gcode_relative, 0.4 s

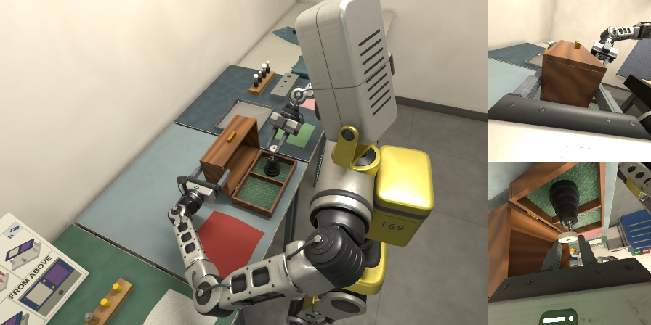R 301 -269 132, 25 67 -69, -94 35 0, 32. L 460 -85 155, -13 -99 0, -99 13 7, 91. Base. Camera 95 503 910, 27 -63 -73, -94 -33 -6

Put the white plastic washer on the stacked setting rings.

T1 G91 G1 X1.1 Y13.6 Z-3.9 A0.0 B-0.1 C-0.4 S22.0
T2 G91 G1 X0.2 Y-0.3 Z-0.3 A0.0 B0.4 C0.0 S88.3
